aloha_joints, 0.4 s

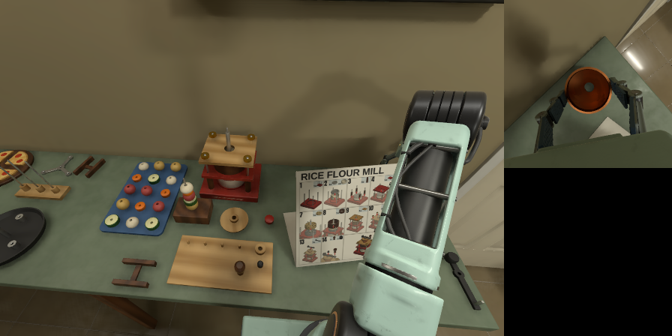R joints 23 60 -18 65 23 43 -17, 630 -370 63, 22 -12 -97, -47 -88 0, 95. Torso joints 450. Base. Head 4 46. Camera 1 140 707, 69 5 -72, 7 -100 0
[0.399, 1.046, -0.305, 1.143, 0.405, 0.750, -0.302, 0.69, 0.450, 0.000, 0.000, 0.000, 0.071, 0.804]

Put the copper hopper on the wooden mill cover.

[0.393, 0.995, -0.317, 1.142, 0.391, 0.799, -0.290, 0.60, 0.450, 0.000, 0.000, 0.000, 0.071, 0.804]
